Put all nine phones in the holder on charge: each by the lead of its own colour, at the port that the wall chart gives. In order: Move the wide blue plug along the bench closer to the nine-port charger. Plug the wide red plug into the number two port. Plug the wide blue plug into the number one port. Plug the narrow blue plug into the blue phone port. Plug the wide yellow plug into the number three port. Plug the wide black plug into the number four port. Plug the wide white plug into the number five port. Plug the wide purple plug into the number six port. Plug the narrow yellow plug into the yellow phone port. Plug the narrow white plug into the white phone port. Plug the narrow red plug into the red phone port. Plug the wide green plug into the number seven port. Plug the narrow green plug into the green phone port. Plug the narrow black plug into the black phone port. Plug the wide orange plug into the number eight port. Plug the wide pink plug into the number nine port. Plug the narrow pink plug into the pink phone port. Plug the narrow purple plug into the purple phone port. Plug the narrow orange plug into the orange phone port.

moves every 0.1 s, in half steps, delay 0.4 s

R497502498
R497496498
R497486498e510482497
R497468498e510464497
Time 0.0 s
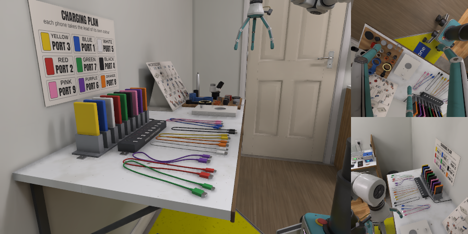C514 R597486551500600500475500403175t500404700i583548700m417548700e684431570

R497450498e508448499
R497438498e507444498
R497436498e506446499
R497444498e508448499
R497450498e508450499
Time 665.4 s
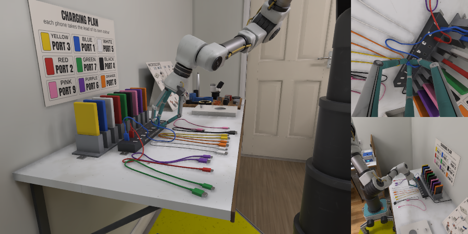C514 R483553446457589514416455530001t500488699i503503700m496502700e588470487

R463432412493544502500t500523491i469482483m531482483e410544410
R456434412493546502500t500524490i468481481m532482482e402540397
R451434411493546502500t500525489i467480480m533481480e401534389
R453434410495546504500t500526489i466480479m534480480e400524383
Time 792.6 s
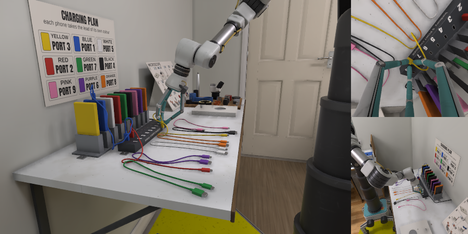C514 R486559469468594513407466514011t500492699i507511698m486508700e577445500

hold
hold
Rt500505499i503492502
Rt500509499i504486503
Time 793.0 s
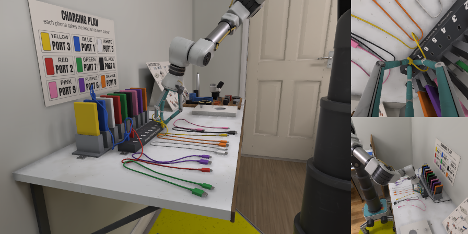C514 R486559469472594517406470513011t500492699i507511698m486508700e574445499

Rt500514497i504481502
Rt500520495i505483502
Rt500525491i506485500
Ri507487498
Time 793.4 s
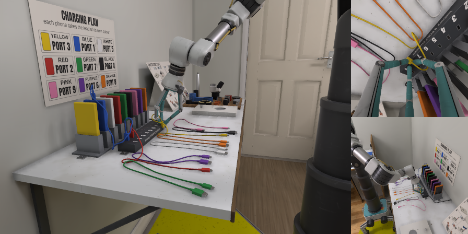C514 R485558469471594517406469513013t500487701i509507700m486508700e573445499

Ri508489496
Rt500525491i511491497
Rt500525490i509491496
Ri507492497
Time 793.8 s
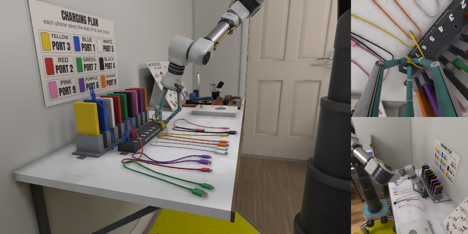C514 R484558469471594517406469513013t500486702i509504701m486508700e573445499

Rt500524490i500495500
Rt500523490i488503502
Rt500522492i482510503
Rt500519493i482510502
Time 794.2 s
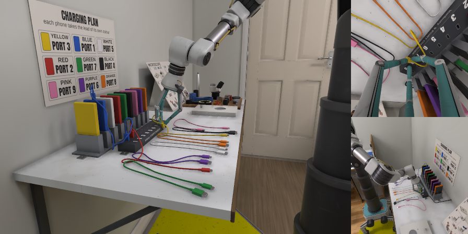C514 R485559469472594517406469513016t500491699i519499697m486508700e573445499

Rt500517495i480509500
Rt500515497i478508497
Rt500513499i478508494
R484502515493502510500i483511494
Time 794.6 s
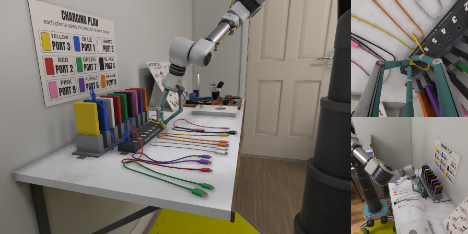C514 R486559468472594517406470513010t500496697i515500702m486508700e574445499

R488502519480502517500i488514496
R492504521468502526500t500515495i490515496
R493502522462502531500t500515493i490515496
R492502521470502527500t500512493i489514495
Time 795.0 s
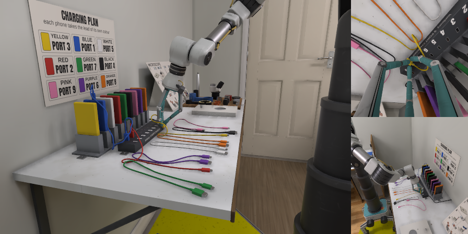C514 R486559467471595515406469514009t500495700i513501701m486508700e574445499

R491504516482502517500t500511493i487503494
R487502510t500513493i501492501
Rt500514493i506490503m498501501
R488502506t500516494i510485504m496502502
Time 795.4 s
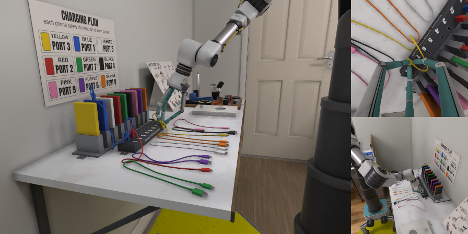C514 R486559468459591498411460521012t500495699i504517697m487508699e586443503

Rt500515497i510485504m495503503
Rt500512499i508484503m494503503
R491504506500500503500t500512500i503484500m494502503
Rt500514498i493494496m494500501
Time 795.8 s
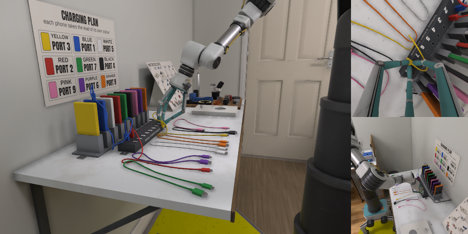C514 R486559469457590496412459523010t500493697i508511699m488507699e588444503

Rt500517496i492506497m496498500
Rt500519492i495512499m497496499
R487504508t500517492i512507501m490502500
Rt500514493i514505500m486504500
